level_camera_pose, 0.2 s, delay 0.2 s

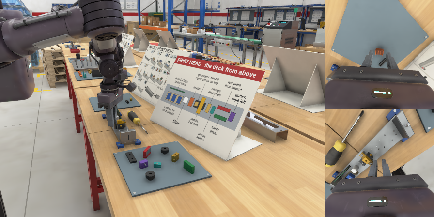R -190 379 902, 0 100 0, -26 0 -97, 13. L -232 384 1283, 0 100 0, 59 0 81, 38. Base. Camera 1329, 0 34 94, 100 0 0
R453595476500600500474500403013 L442596571500600500559500581038 B500500500

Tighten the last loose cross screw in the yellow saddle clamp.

R452595478500600500474500403013 B500500499
